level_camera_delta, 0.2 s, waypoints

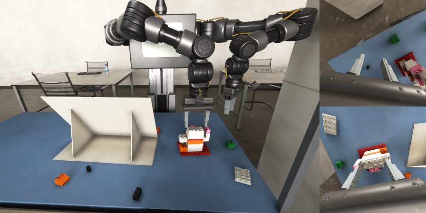R 141 301 535, 0 100 0, -100 0 -5, 68. L 329 299 660, 0 100 0, -69 0 -72, 46. Base. Camera 436, -1 38 92, 100 2 0

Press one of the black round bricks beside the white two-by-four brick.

R500472500500500500500 L500473500 B500500500
